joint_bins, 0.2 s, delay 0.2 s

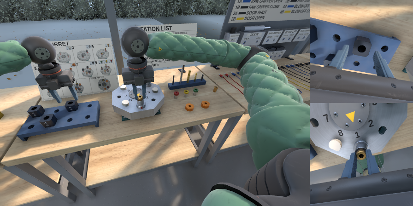R joints 89 50 -75 133 -81 101 -84, 547 -154 134, 0 0 -100, -23 -97 0, 22. L joints 98 44 -92 114 97 -91 61, 698 135 102, 0 0 -100, -16 -99 0, 58. Torso joints 491. Base. Camera 139 -35 458, 69 -31 -66, -41 -91 0

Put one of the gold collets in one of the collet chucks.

128 128 128 128 128 128 128 0 128 128 128 128 128 128 128 134 128 128 128 128
